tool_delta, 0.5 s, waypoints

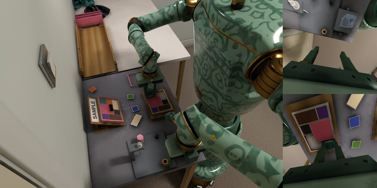R 7 706 618, 0 100 1, -97 0 -26, 28. L 102 614 250, 0 100 0, 97 0 26, 70. Base. Camera 746, -4 76 65, 100 5 0

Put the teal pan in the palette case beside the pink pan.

R505500504500500500492 B500500500
